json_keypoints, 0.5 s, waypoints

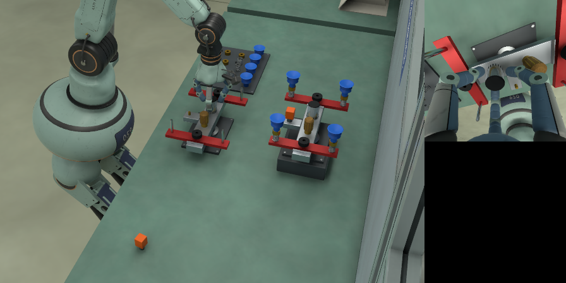R 346 -1 104, 0 0 -100, -76 -65 0, 44, tips 0 -30 146, 26 15 146, -26 15 146. Base. Camera 791 -1382 1230, -23 71 -66, 95 30 -1
{"arm": {"points": [346.4, -0.2, 223.7, 370.9, 20.0, 103.6, 321.9, -21.4, 103.8], "thumb": [0.0, -29.9, 146.5], "index": [25.8, 15.2, 146.4], "middle": [-26.5, 15.0, 146.2]}, "base": [0.0, 0.0, 0.000]}

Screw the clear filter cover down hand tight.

{"arm": {"points": [345.8, -0.5, 222.9, 339.4, 30.7, 102.8, 353.3, -32.1, 103.0], "thumb": [0.0, -30.4, 146.3], "index": [26.4, 15.8, 146.1], "middle": [-26.0, 14.7, 146.2]}, "base": [0.0, 0.3, 0.000]}
